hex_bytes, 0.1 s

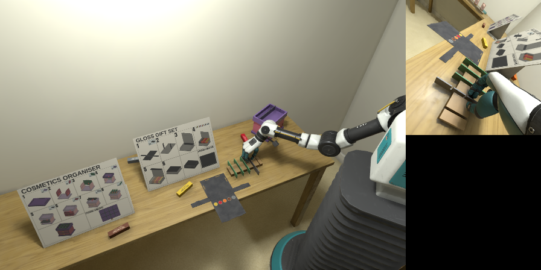R 245 1162 1004, 0 100 0, -93 0 -38, 14, tips 15 32 124, 24 61 125, 7 61 125, -10 40 66, -21 39 60. Base. Camera 1981, -1 69 72, 100 2 0

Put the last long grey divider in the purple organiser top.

800800800800800800D97800800800800800800800800800800800800800800800800800800
